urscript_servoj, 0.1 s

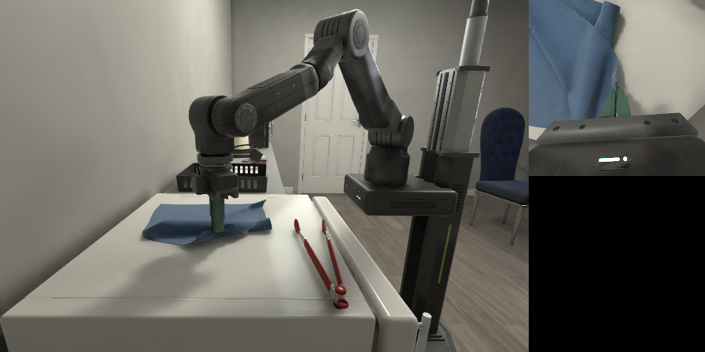R joints -43 64 48 0 68 11, 606 415 890, 0 0 -100, -52 85 0, 3. Torso joints 480. Camera 515 920 1124, -1 -97 -24, -100 1 1
servoj([-0.7446, 1.1154, 0.8344, 0.0007, 1.1881, 0.1965])
rq_move(249)
set_torso([0.480])

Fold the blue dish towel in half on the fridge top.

servoj([-0.7161, 1.0694, 0.8414, 0.0001, 1.2298, 0.1274])
rq_move(244)
